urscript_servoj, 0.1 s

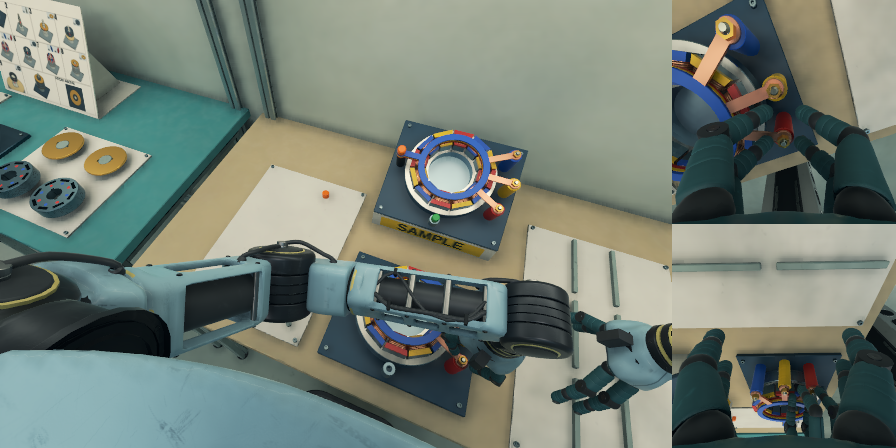R joints 81 86 -106 123 -92 60 36, 351 -291 987, 0 26 -97, -100 1 0, 112, tips 19 -66 132, 19 66 131, -19 66 131, -19 -66 131. L joints 40 -10 -77 88 34 -102 150, 312 -145 967, 8 -3 -100, -40 -92 0, 21, tips 19 19 131, 19 -19 131, -19 -19 131, -19 19 131. Torso joints 843. Base. Camera 118 24 1530, 51 21 -83, 38 -93 0
servoj([1.4073, 1.4938, -1.8511, 2.1505, -1.6133, 1.0504, 0.6217]) # right
rq_move(0) # right
set_thumb([0.019, -0.066, 0.132]) # right
set_index([0.019, 0.066, 0.131]) # right
set_middle([-0.019, 0.066, 0.131]) # right
set_ring([-0.019, -0.066, 0.131]) # right
servoj([0.7026, -0.1744, -1.3365, 1.5322, 0.5872, -1.7783, 2.6199]) # left
rq_move(206) # left
set_thumb([0.019, 0.019, 0.131]) # left
set_index([0.019, -0.019, 0.131]) # left
set_middle([-0.019, -0.019, 0.131]) # left
set_ring([-0.019, 0.019, 0.131]) # left
set_torso([0.843])
set_base([0.000, 0.000, 0.0000])

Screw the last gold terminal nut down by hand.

set_index([0.019, 0.066, 0.132]) # right
set_middle([-0.019, 0.066, 0.132]) # right
set_ring([-0.019, -0.067, 0.131]) # right
servoj([0.7030, -0.1761, -1.3379, 1.5308, 0.5852, -1.7797, 2.6217]) # left
rq_move(209) # left
set_thumb([0.019, 0.017, 0.131]) # left
set_index([0.019, -0.016, 0.131]) # left
set_middle([-0.019, -0.017, 0.131]) # left
set_ring([-0.019, 0.017, 0.131]) # left
set_base([0.000, 0.000, 0.0001])
